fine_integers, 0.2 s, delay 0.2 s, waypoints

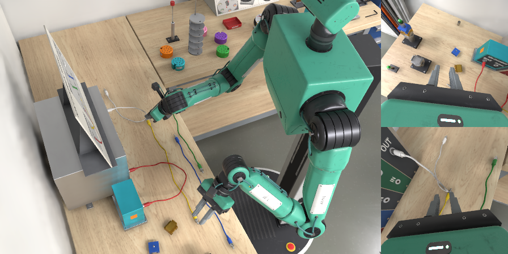R 560 -215 86, 46 -43 -77, -69 -73 0, 25. L 452 312 176, 55 31 -78, 49 -87 0, 25. Base. Camera 611 824 1327, -13 -60 -79, -99 17 4
56047,-21494,8582,25519,-10203,9107,2535,45176,31228,17609,-27229,-7042,-9616,2515,0,0,0

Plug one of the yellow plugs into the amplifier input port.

56334,-21391,7100,24234,-12100,8642,2535,45162,31198,17607,-27225,-7045,-9618,2515,-26,35,1
